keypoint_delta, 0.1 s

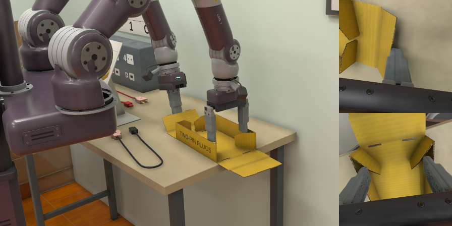R 123 513 1248, 1 100 -1, -86 0 -50, 94. L -11 531 1486, 12 97 -21, -48 25 84, 0. Base. Camera 1374, -2 34 94, 100 7 0

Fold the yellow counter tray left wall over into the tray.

R500505499503501503494500500 L508485485495502508496503508 B500500500
